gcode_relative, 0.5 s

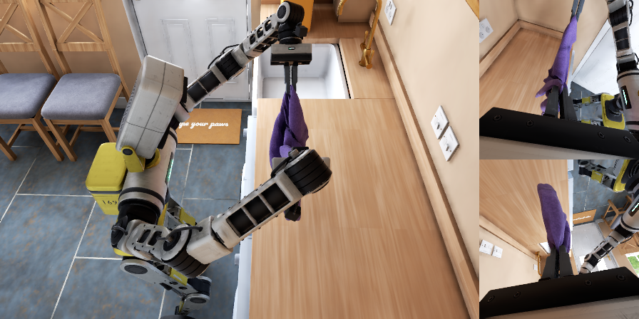R 465 -147 1369, -1 64 -76, -100 -2 0, 4. L 471 135 1368, 1 -77 -64, -100 -2 1, 5. Base. Camera 387 -644 1998, -6 64 -77, 100 4 -4

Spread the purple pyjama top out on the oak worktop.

T1 G91 G1 X-15.9 Y-19.6 Z-7.0 A0.0 B0.0 C0.0 S5.2
T2 G91 G1 X-16.0 Y32.3 Z-9.1 A0.0 B0.0 C0.0 S4.6
